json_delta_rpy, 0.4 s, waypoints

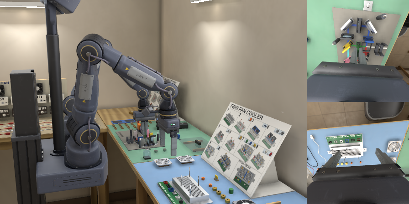R 360 -370 161, 0 0 -100, 0 100 0, 110. L 425 171 54, 0 0 -100, -100 0 0, 4. Base. Camera -68 -1518 605, 30 93 -21, 95 -31 0

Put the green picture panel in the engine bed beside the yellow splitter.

{"right": {"position": {"x": 0.4, "y": -0.2, "z": -0.1}}, "left": {"position": {"x": -0.2, "y": 0.2, "z": -11.5}, "rotation": {"roll": 0.0, "pitch": 0.1, "yaw": 0.3}, "grip": 0.00}, "base": {"forward": 0.1, "left": 0.1, "turn_left": 0.0}}
